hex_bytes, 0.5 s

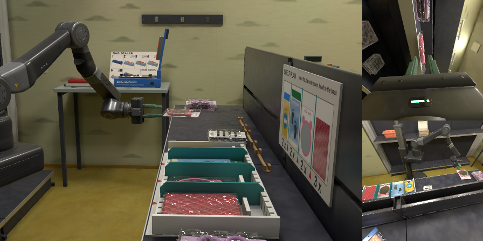R -94 337 1706, 99 0 -13, 0 -100 0, 27. Base. Camera 342, 0 22 98, 100 0 0

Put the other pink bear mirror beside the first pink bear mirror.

7FE7E988C800800800C17800800800
